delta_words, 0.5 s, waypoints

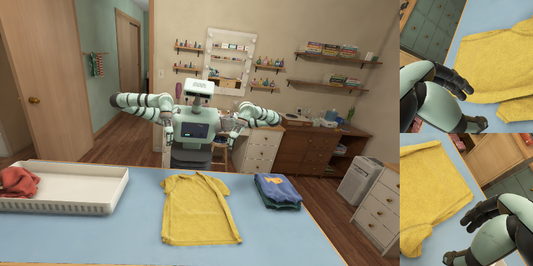R -115 433 830, -6 99 16, 32 17 -93, 40, tips 13 13 105, 18 66 105, 3 65 105. L 221 432 850, 8 99 14, 54 -16 82, 34, tips 13 -16 104, 18 -63 106, 3 -64 105. Base. Camera 1514, 5 41 91, 99 -11 0

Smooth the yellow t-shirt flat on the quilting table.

R left 21 down 115 near 6 tipnear 6 cw 2 tipright 2 close 1t500500500i500501500m500500500 L right 14 down 117 near 16 tipnear 5 cw 32 tipleft 4 open 1t500501500i500500500m500501500 B500500500
